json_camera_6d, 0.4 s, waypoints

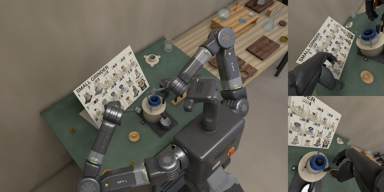R 107 -13 1321, 1 56 83, -24 -80 55, 21, tips 15 29 124, 24 65 126, 6 64 125, -10 42 58, -22 41 52. L -126 100 1245, 1 58 82, 18 80 -57, 68, tips 15 -5 124, 24 -88 125, 6 -88 125, -10 -40 66, -21 -39 60. Base. Camera 2078, -1 -57 -82
{"right": {"position": [0.107, -0.013, 1.321], "rotation": [-0.970, 0.206, -0.129, -0.243, -0.802, 0.546], "gripper": 0.021, "thumb": [0.015, 0.029, 0.124], "index": [0.024, 0.065, 0.126], "middle": [0.006, 0.064, 0.125], "ring": [-0.010, 0.042, 0.058], "little": [-0.022, 0.041, 0.052]}, "left": {"position": [-0.126, 0.100, 1.245], "rotation": [0.984, -0.152, 0.095, 0.179, 0.804, -0.567], "gripper": 0.068, "thumb": [0.015, -0.005, 0.124], "index": [0.024, -0.088, 0.125], "middle": [0.006, -0.088, 0.125], "ring": [-0.010, -0.040, 0.066], "little": [-0.021, -0.039, 0.060]}, "base": [0.000, 0.000, 0.000]}

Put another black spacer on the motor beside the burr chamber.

{"right": {"position": [0.107, -0.022, 1.310], "rotation": [-0.969, 0.208, -0.134, -0.248, -0.794, 0.555], "gripper": 0.021, "thumb": [0.015, 0.029, 0.124], "index": [0.024, 0.065, 0.125], "middle": [0.007, 0.065, 0.125], "ring": [-0.010, 0.040, 0.066], "little": [-0.021, 0.039, 0.059]}, "left": {"position": [-0.126, 0.100, 1.245], "rotation": [0.984, -0.152, 0.096, 0.179, 0.803, -0.568], "gripper": 0.068, "thumb": [0.015, -0.005, 0.124], "index": [0.024, -0.088, 0.125], "middle": [0.006, -0.088, 0.125], "ring": [-0.010, -0.040, 0.066], "little": [-0.021, -0.039, 0.060]}, "base": [0.000, 0.000, 0.000]}
